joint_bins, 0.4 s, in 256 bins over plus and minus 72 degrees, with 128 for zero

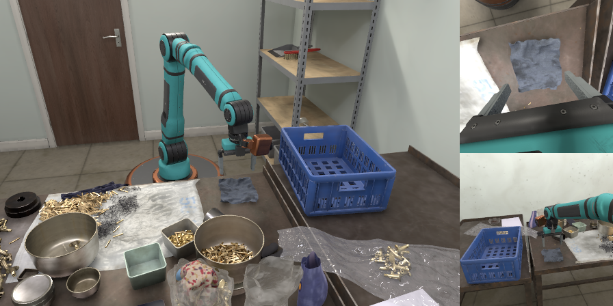R joints -19 8 100 0 71 18, 689 221 864, 0 0 -100, -4 100 -1, 110. Camera 1737 -24 1511, -86 18 -47, 20 98 1

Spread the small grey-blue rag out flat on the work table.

128 128 128 128 128 129 255
